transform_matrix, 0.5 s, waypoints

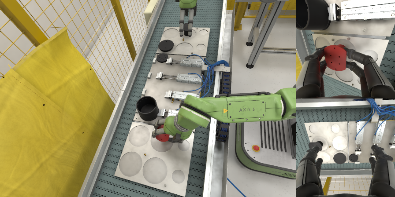R 634 -141 188, 0 0 -100, 0 100 0, 126, tips 18 -74 147, 18 74 147, -18 74 147, -18 -74 147. L 632 357 52, 38 0 -93, -93 0 -38, 34, tips 19 -2 142, 18 -52 152, -18 -53 152, -18 -1 138. Camera 530 572 695, 29 -47 -83, -95 -27 -18
right matrix: -1.000 0.001 -0.003 0.634 0.001 1.000 -0.001 -0.141 0.003 -0.001 -1.000 0.188; gripper: 0.126; thumb: 0.018 -0.074 0.147; index: 0.018 0.074 0.147; middle: -0.018 0.074 0.147; ring: -0.018 -0.074 0.147
left matrix: -0.003 -0.927 0.376 0.632 -1.000 0.004 0.001 0.357 -0.002 -0.376 -0.927 0.052; gripper: 0.034; thumb: 0.019 -0.002 0.142; index: 0.018 -0.052 0.152; middle: -0.018 -0.053 0.152; ring: -0.018 -0.001 0.138

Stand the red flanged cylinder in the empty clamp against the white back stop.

right matrix: -1.000 0.001 -0.001 0.632 0.001 1.000 0.000 -0.142 0.001 0.000 -1.000 0.188
left matrix: -0.003 -0.927 0.376 0.632 -1.000 0.003 0.000 0.356 -0.001 -0.376 -0.927 0.112; gripper: 0.019; thumb: 0.017 -0.012 0.133; index: 0.018 -0.039 0.153; middle: -0.018 -0.040 0.152; ring: -0.018 -0.017 0.125
